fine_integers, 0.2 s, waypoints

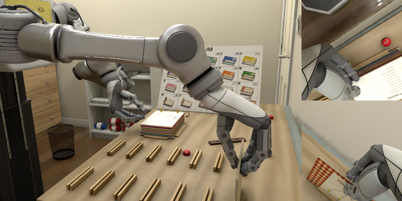R 892 -339 958, 1 0 -100, 100 9 1, 0, tips 17 41 134, 25 57 136, 7 57 134, -12 55 132. L 542 7 918, 91 1 -41, 41 13 90, 8, tips 16 -38 134, 25 -62 136, 6 -61 135, -11 -59 132. Base. Camera 912 -821 1198, -36 90 -25, 93 36 -4
89155,-33859,95814,21126,23151,16,0,1703,4109,13367,2544,5691,13564,663,5666,13398,-1166,5458,13179,54218,662,91821,13890,15994,9076,762,1643,-3768,13412,2524,-6201,13574,586,-6098,13459,-1131,-5870,13174,0,0,0

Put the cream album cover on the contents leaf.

89188,-33905,95843,21236,23072,16,0,1803,5609,12767,2302,4657,13165,588,5519,13345,-1084,5231,13050,53723,517,91841,13875,15995,9093,941,1630,-3785,13410,2524,-6401,13574,586,-6294,13458,-1131,-6170,13174,-1,6,1
